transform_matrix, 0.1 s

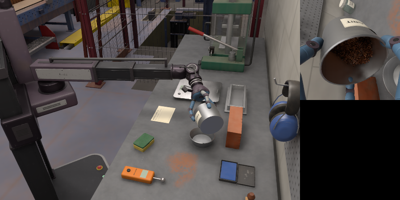R 613 -689 197, -29 -89 -36, 11 35 -93, 102, tips 0 -56 148, 54 31 147, -51 30 147. Camera -17 -1459 926, 35 76 -55, 89 -46 -7
matrix: -0.951 0.111 -0.289 0.613 0.309 0.345 -0.886 -0.689 0.002 -0.932 -0.363 0.197; gripper: 0.102; thumb: 0.000 -0.056 0.148; index: 0.054 0.031 0.147; middle: -0.051 0.030 0.147

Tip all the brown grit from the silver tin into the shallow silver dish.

matrix: -0.951 0.113 -0.288 0.613 0.309 0.355 -0.883 -0.689 0.002 -0.928 -0.372 0.167; gripper: 0.088; thumb: 0.001 -0.041 0.147; index: 0.008 0.015 0.139; middle: -0.007 0.016 0.138
